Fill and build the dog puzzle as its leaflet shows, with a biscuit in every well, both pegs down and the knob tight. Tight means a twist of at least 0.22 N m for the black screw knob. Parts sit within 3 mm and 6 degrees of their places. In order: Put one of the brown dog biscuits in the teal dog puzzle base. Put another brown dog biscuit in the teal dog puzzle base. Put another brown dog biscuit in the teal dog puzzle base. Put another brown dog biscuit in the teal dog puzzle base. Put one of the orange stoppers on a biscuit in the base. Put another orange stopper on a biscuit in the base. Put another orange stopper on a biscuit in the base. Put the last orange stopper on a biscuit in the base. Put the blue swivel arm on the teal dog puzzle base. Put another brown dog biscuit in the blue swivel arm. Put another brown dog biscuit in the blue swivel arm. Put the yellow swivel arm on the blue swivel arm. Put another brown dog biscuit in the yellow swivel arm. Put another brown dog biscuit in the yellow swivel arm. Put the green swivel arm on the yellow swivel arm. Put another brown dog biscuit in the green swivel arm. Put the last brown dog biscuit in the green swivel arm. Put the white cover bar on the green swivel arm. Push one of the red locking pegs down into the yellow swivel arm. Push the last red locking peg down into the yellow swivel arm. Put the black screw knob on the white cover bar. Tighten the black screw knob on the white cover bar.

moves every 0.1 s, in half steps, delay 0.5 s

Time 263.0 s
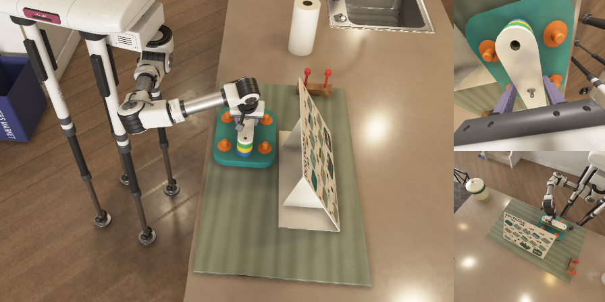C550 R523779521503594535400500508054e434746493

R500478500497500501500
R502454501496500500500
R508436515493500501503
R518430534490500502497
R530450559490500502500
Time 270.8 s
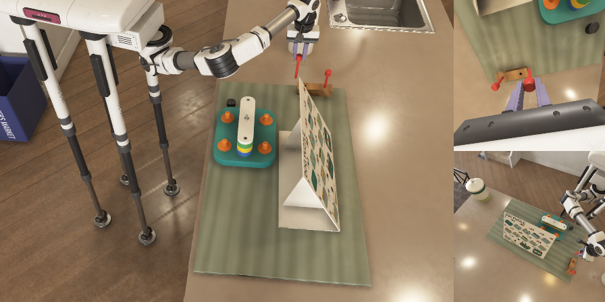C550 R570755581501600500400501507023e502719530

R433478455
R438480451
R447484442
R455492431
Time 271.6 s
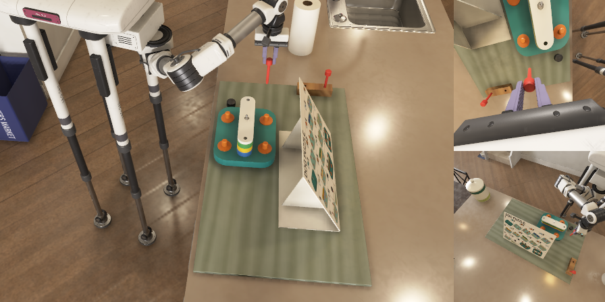C550 R541745561501600500400501507023e474716510

R476500417e445502489
R475500419e441490496
R472500420e448498495
R472500420e457510491
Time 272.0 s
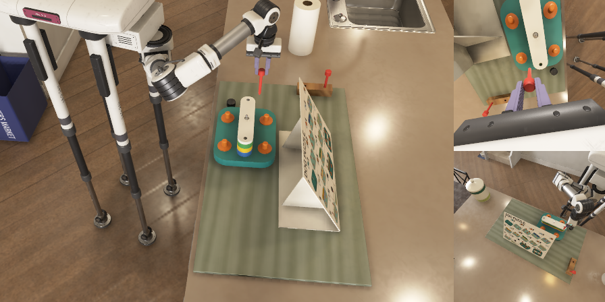C550 R534745544500600501400500507023e462720504

R475502419e464510492
R476502422e458490503
R477506429e461490504
R479510437e473504499
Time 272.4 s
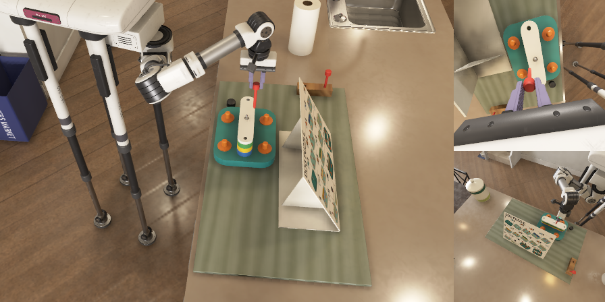C550 R529745526500600501400500507023e450721501

R488520455
R497526476
R500516491
hold
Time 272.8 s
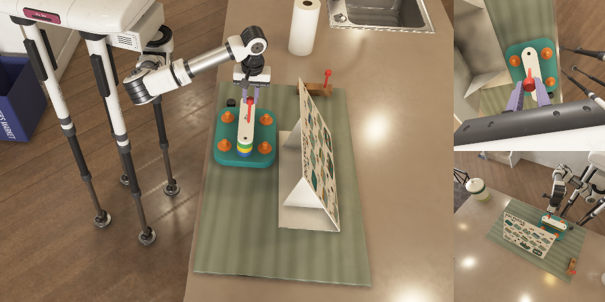C550 R523745509500600501400500507023e441721500

R500500500
hold
hold
R500502500
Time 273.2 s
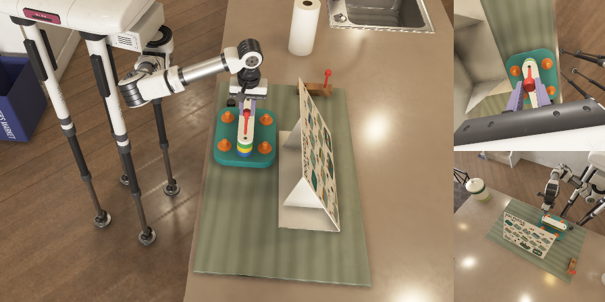C550 R521750501500600501400500507023e437723499

R502506501
R502510501
R500510500
R500510500
R500510500
R500512500
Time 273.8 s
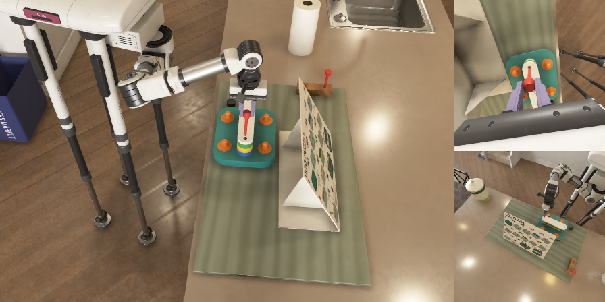C550 R521750500500600500400500507023e437724499

R500512500
R500510500
R500510500
R500512500
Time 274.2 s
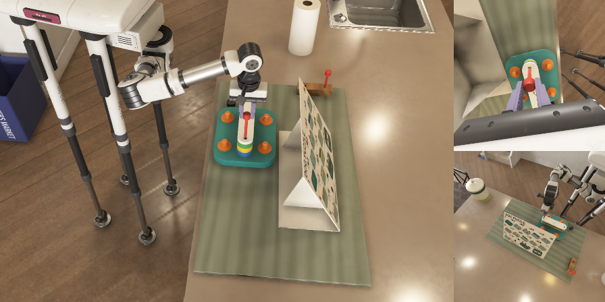C550 R522752500500600500400500507023e437725499

R500512500
R500510500
R500510500
R500512500
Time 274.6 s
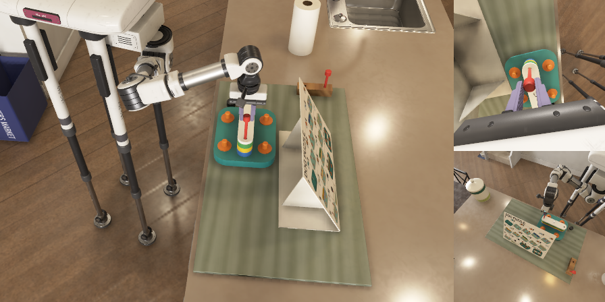C550 R522754500500600500400500507023e436726498

R500512500
R500510500
R500510500
R500510500
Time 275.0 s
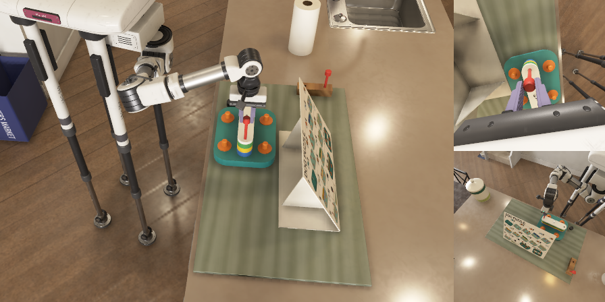C550 R522757500500600500400500507023e436727498

R500510500
R500512500
R498512499
R498510499
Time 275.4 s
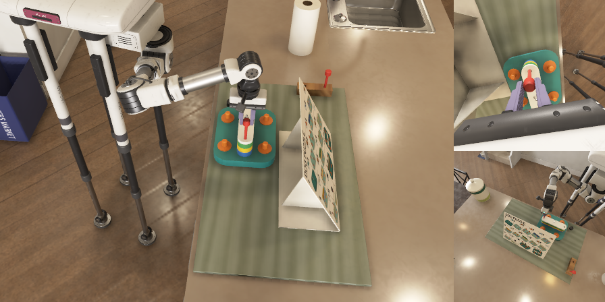C550 R522760500500600500400500507023e436729497

R500510500
R502512501
R500512500
R500512500
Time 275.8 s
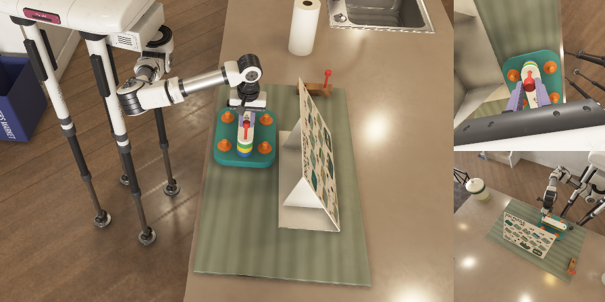C550 R522762501500600500400500507023e435730497

R500510500
R500510500
R500510500
R500510500
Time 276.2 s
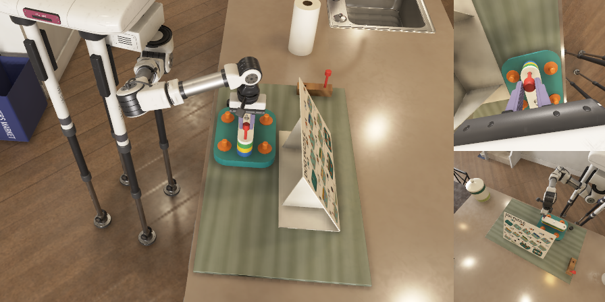C550 R522765501500600500400500507023e435731497

R500512500
R500512500
R500512500
R500510500
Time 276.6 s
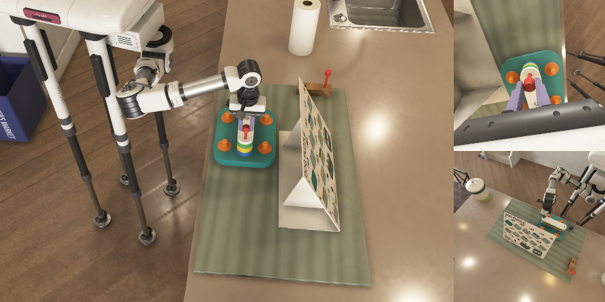C550 R522767500500600500400500507023e434732496

R500510500
R500510500
R500512500
R500512500
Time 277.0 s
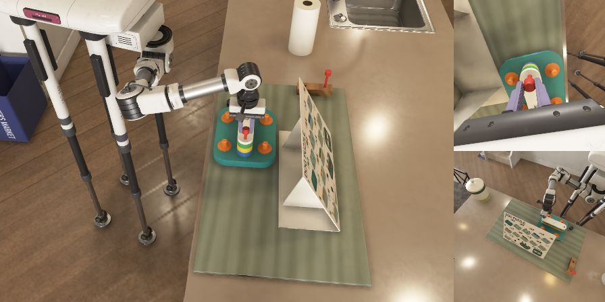C550 R522769500500600500400500507023e434734496

R500510500
R500510500
R500510500
R500512500
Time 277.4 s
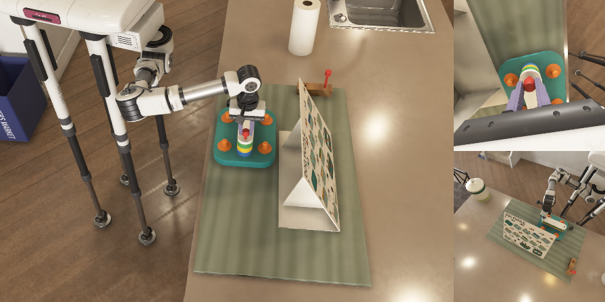C550 R522772500500600500400500507023e434735496

R500512500
R500512500
R500510500
R500508500
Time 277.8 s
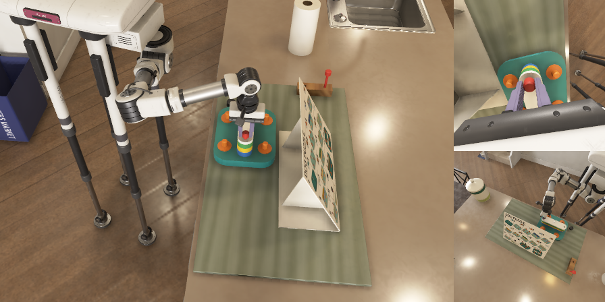C550 R522774500500600500400500507023e434736495

hold
R500500500
hold
hold
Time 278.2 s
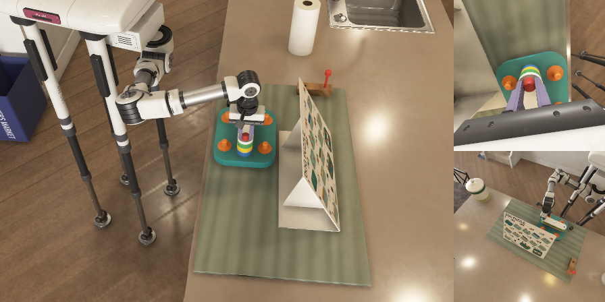C550 R521777500500600500400500507023e433737495

hold
hold
R501502498500500500521
hold
hold
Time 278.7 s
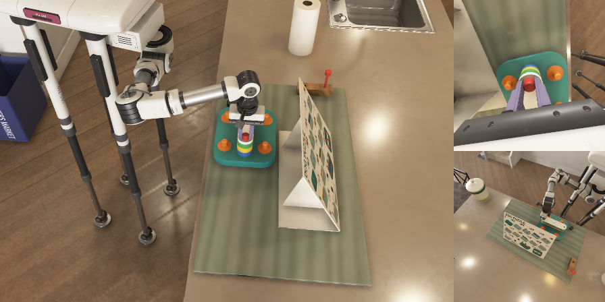C550 R521777501500600500400500507023e433737495

R500500500
hold
hold
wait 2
R500476500e498472508
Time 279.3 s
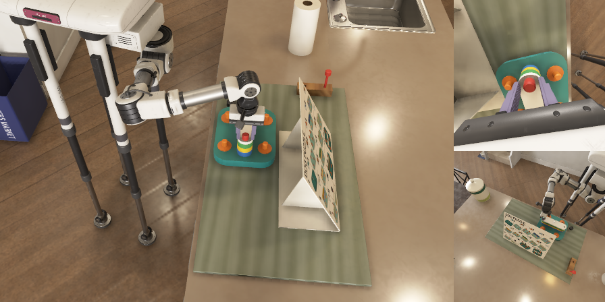C550 R522777500500600500400500507044e433737495

R503454504e499446515
R507444524e509446516
R515446549
R526466570
R531490587
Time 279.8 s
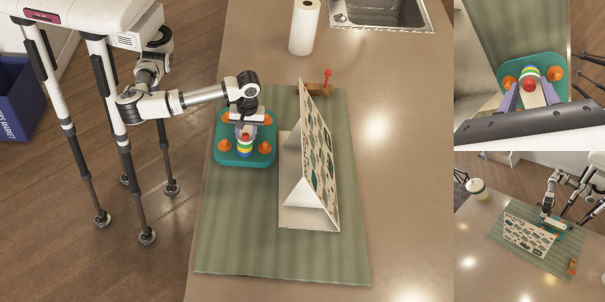C550 R521777500500600500400500507044e433737495

R532500594
R531498596
R532496594
R533498592
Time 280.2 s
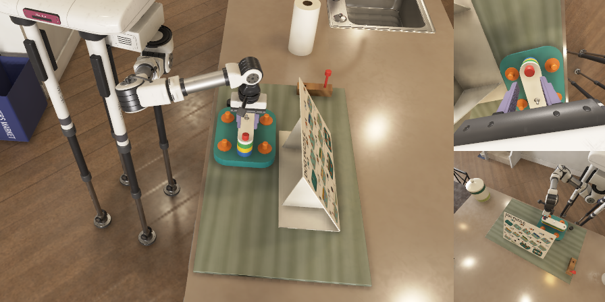C550 R523766506500600500400500507044e435727498

R532498594e562494510
R530498597e572506509
R531498596
R534500593501500498504
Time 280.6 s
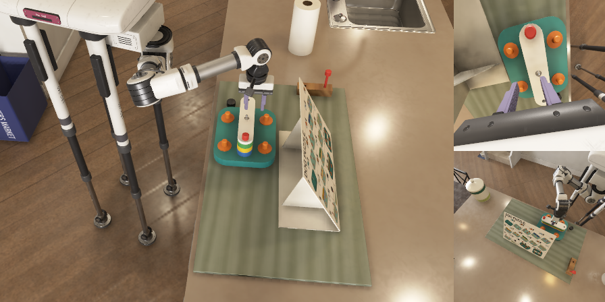C550 R530764526500600500400500507044e445723500

R545500585e586512525
R557498576e595520530
R572500561e588508542
R584500547500500500500
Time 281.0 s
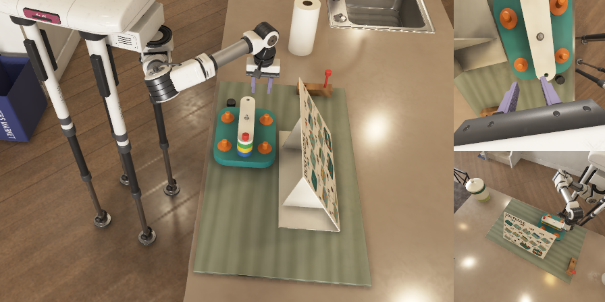C550 R536763547500600500400500507044e459721503

R590498539
R593498534
R595500530
R595500530501500498503
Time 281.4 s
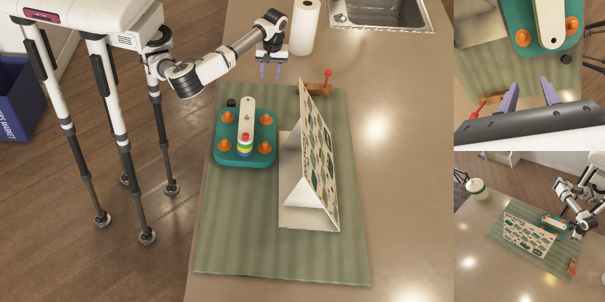C550 R546763565500600500400500507048e477722509

R595502530
R593502529
R592500531
R590502532499500497495
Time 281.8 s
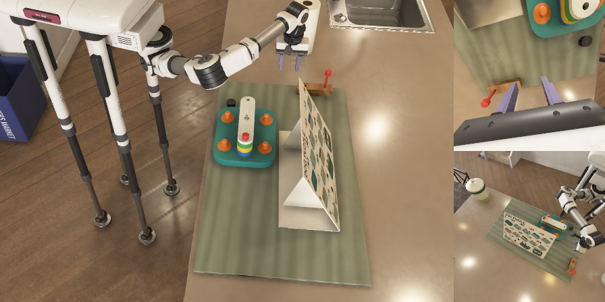C550 R565763575500600500400500507048e495722521

R579516526
R563530518
R539536507
R518536500
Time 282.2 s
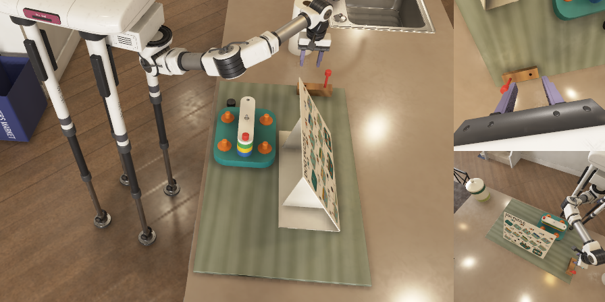C550 R586763582499600501400499507051e510724537

R506522497
hold
hold
hold
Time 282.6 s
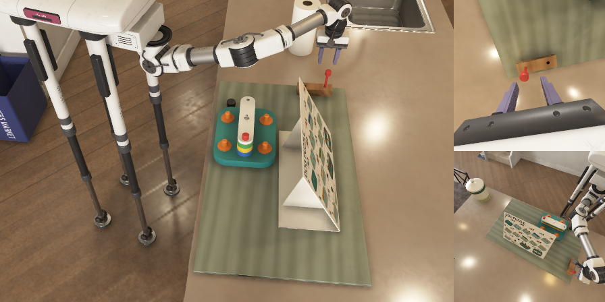C550 R602766589500600501400500507046e521729556

hold
R498514499500500500503
R498530499500500500496
R499536497
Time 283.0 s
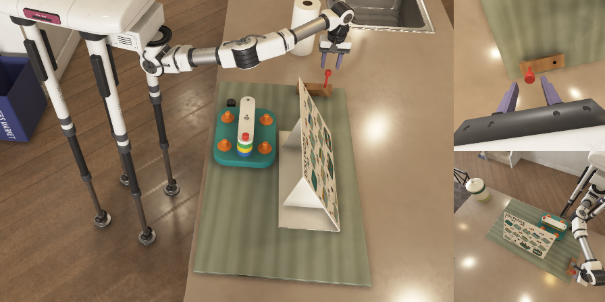C550 R605771589500600500400500507046e522731557

R498532499
R498520499500500500506
hold
hold
hold
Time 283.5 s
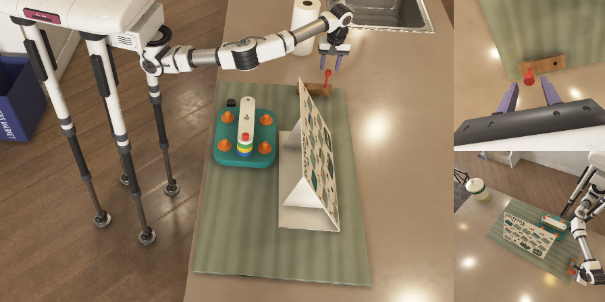C550 R604774589500600500400500507046e522733555

hold
hold
R502500501500500500495
hold
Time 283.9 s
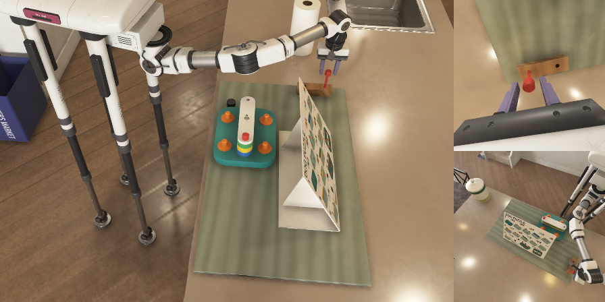C550 R604779588501600500400500507042e522734553

hold
R498500499500500500495
R498500499500500500495
R500500500500500500495
R502500501500500500495
R500500500500500500495
R500500500500500500495
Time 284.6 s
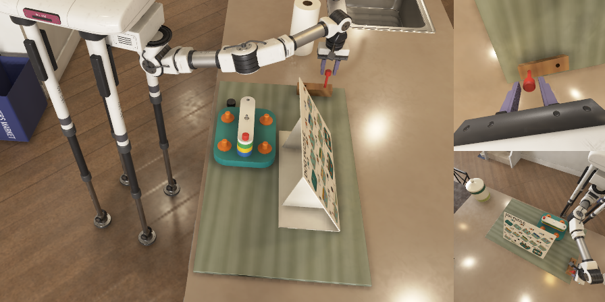C550 R604779589500600500400500507037e522734553

R500500500500500500495
hold
R500500500500500500495
hold
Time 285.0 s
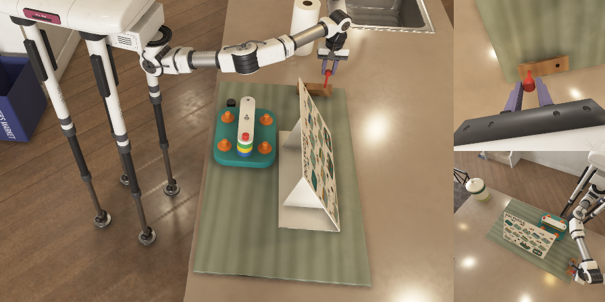C550 R604779589501600500400500507027e522734553

hold
R500480500
R500458500
R498434499
R493424496
R472432489
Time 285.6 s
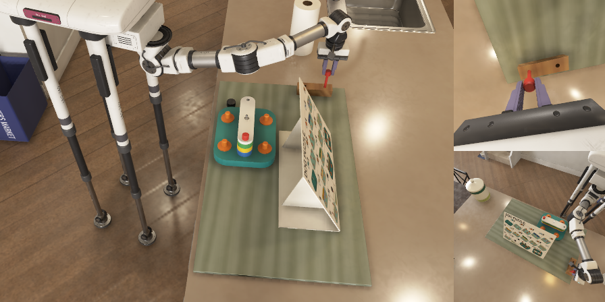C550 R604779589500600500400500507023e522734553

R447448481
R431462472
R423472470
R421476469
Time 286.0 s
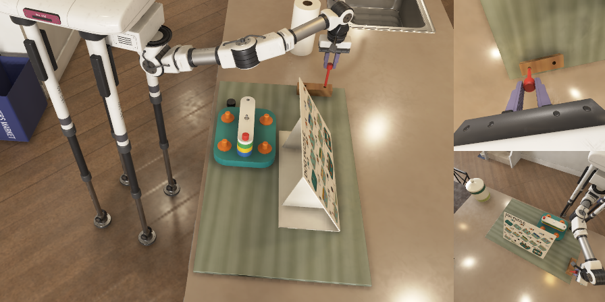C550 R604768588501600501400501507023e521731556

R421478469
R420478471
R417480472
R417480472
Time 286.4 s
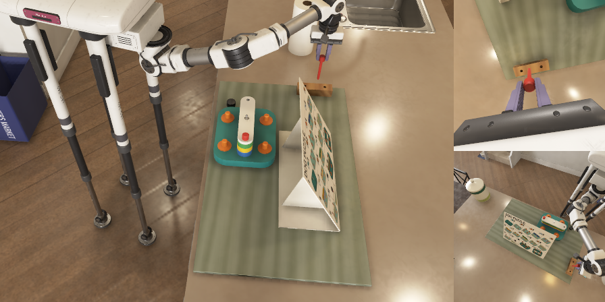C550 R594758584501600500400501507023e515724547

R417480472
R419480473
R422480472
R424484469
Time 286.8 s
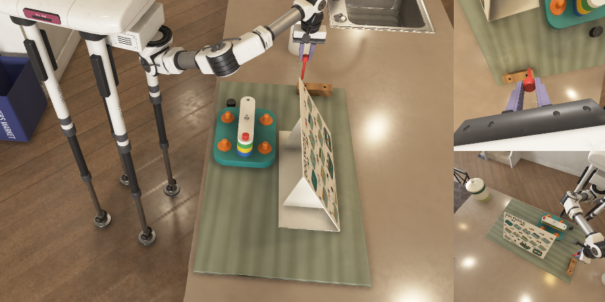C550 R575753577501600500400501507023e503719531

R425488462
R426492456
R429496451
R431500447
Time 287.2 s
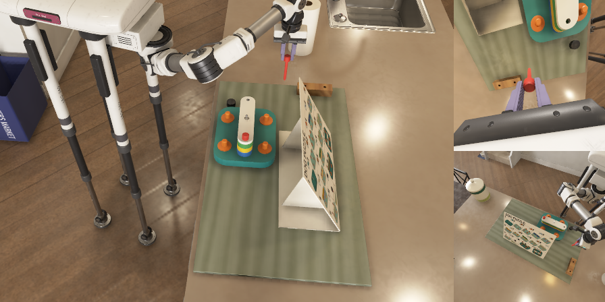C550 R557748571501600500400501507023e489716520

R431502447e425512467
R436504450
R447508456
R469518472
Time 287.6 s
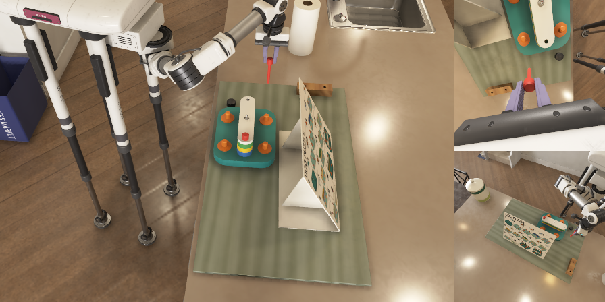C550 R541746562501600500400501507023e475716511

R489526487
R498520495
hold
hold
